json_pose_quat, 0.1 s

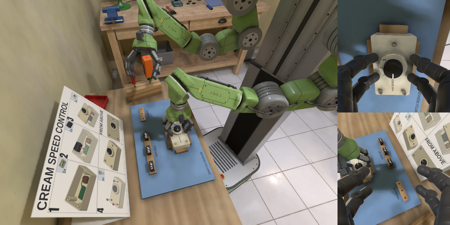R 493 -217 250, 43 56 -71, 79 -61 0, 74, tips 18 -45 146, 18 45 147, -18 46 147, -18 -45 146. L 443 -31 68, 0 0 -100, -96 28 0, 48, tips 18 32 147, 18 -32 147, -18 -32 147, -18 32 147. Base. Camera 669 302 655, -31 -56 -77, -86 50 -2
{"right": {"position": [0.493, -0.217, 0.250], "rotation": [0.168, -0.828, -0.409, -0.344], "gripper": 0.074, "thumb": [0.018, -0.045, 0.146], "index": [0.018, 0.045, 0.147], "middle": [-0.018, 0.046, 0.147], "ring": [-0.018, -0.045, 0.146]}, "left": {"position": [0.443, -0.031, 0.068], "rotation": [0.002, -0.601, 0.800, 0.001], "gripper": 0.048, "thumb": [0.018, 0.032, 0.147], "index": [0.018, -0.032, 0.147], "middle": [-0.018, -0.032, 0.147], "ring": [-0.018, 0.032, 0.147]}, "base": [0.000, 0.000, 0.000]}

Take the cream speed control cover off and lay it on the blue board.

{"right": {"gripper": 0.075, "middle": [-0.018, 0.045, 0.147]}, "left": {"gripper": 0.038, "thumb": [0.018, 0.027, 0.147], "index": [0.018, -0.027, 0.147], "middle": [-0.018, -0.027, 0.147], "ring": [-0.018, 0.027, 0.147]}}
